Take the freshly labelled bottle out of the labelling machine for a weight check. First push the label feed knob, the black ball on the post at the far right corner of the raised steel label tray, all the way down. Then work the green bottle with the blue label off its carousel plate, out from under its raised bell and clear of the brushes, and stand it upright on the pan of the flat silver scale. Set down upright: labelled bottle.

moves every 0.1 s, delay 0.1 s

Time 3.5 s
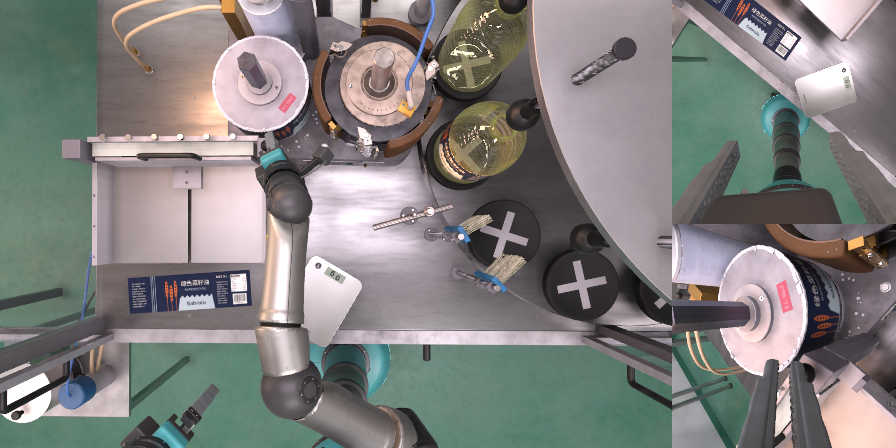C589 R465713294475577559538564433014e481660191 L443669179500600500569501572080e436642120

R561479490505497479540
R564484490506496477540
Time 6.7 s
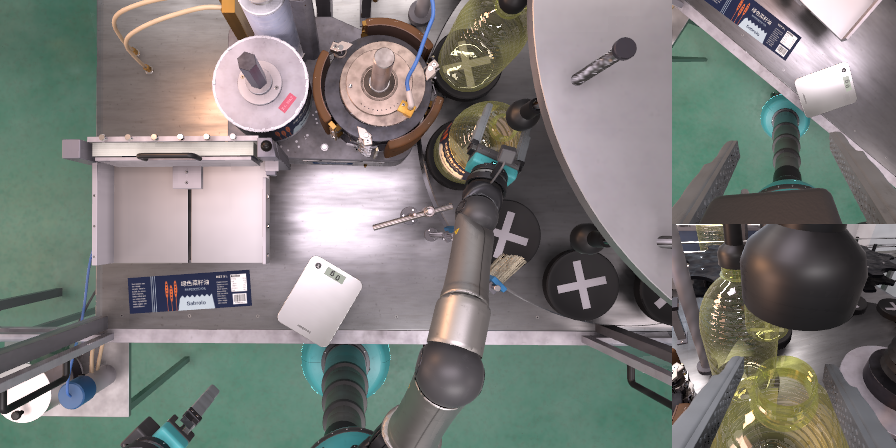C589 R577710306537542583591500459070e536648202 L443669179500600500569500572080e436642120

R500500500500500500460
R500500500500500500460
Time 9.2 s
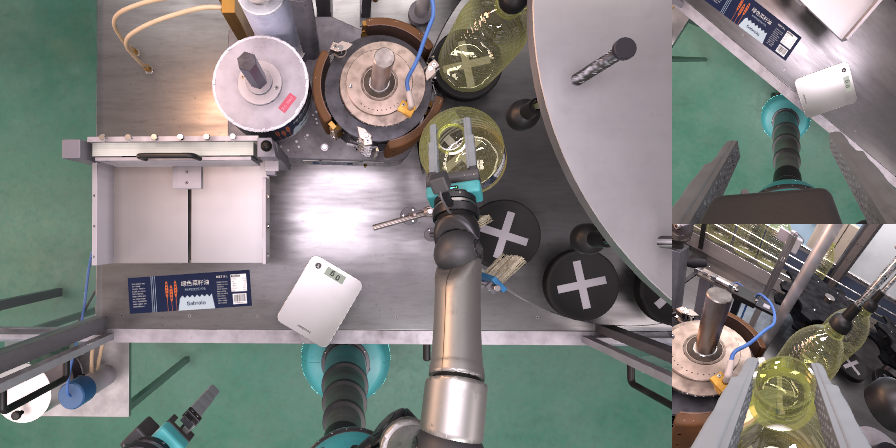C589 R544687296503543590592463514044e532634180 L442669179500600500569500572080e436642120

R491488499499495498500e494498496
R490488499499495498500e490498497
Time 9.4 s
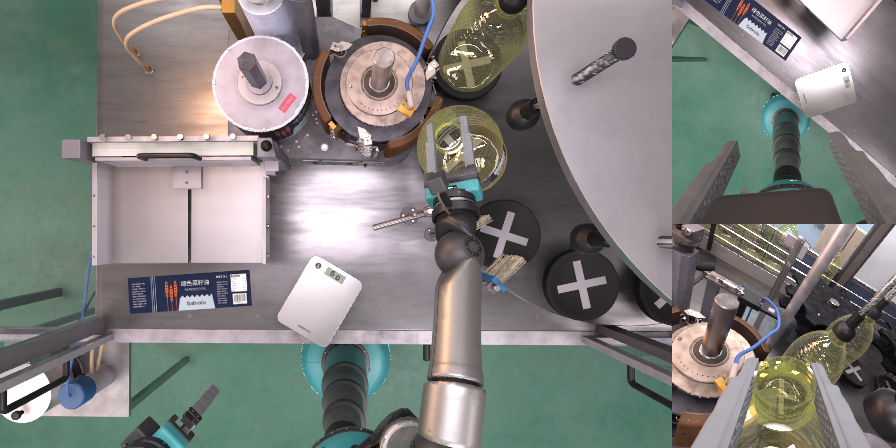C589 R542684295500543590591462518044e531633179 L443669179500600500569501572080e436642120

R490488498498495498500
R487479497498493499500e466501500
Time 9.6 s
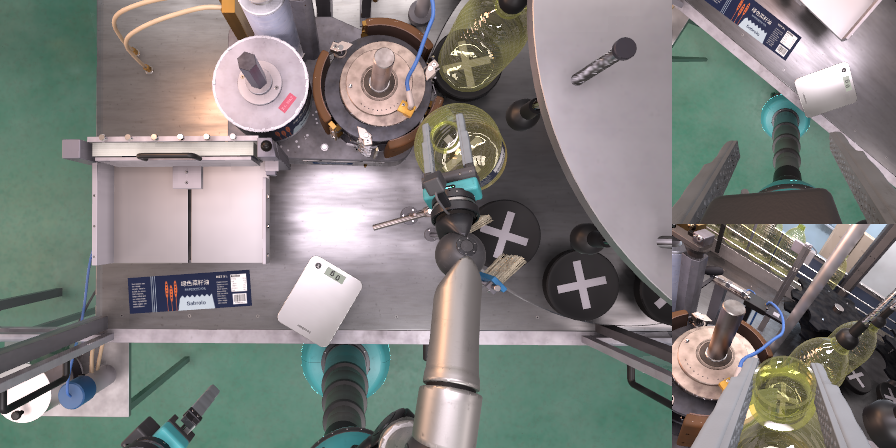C589 R539682295497544590590461522044e529633178 L443669179500600500569501572080e436642120

R482466494497490500500e459504501
R479457490497488502500e467505501
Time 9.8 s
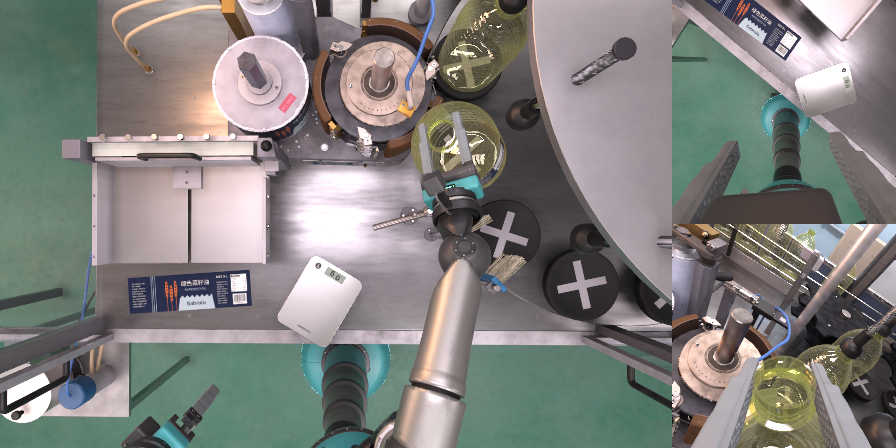C589 R536676294492546588588462528044e523633178 L443669179500600500569501572080e436642120

R481453487497487505500e480504502
R484452483498486508500e494502503
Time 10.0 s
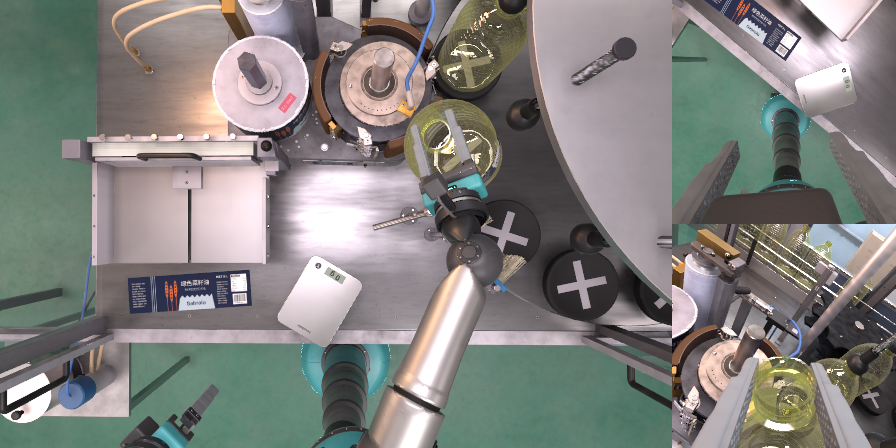C589 R532666291483548586586465537044e515634178 L442669179500600500569500572080e437642120

R486453479498486510500e503500503
R485457473498484512500e510499502
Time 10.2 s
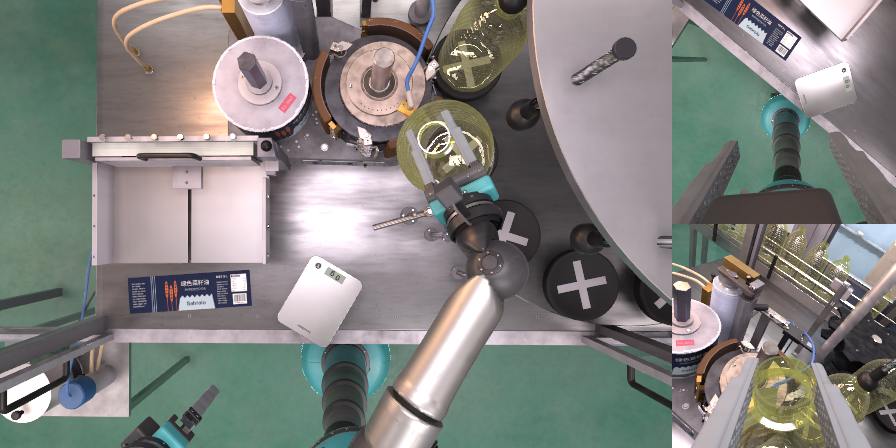C589 R529656287471549582584471547044e513634179 L443669179500600500569501572080e436642120

R484463466497481513500e514498502
R484474462496479512500e515498502
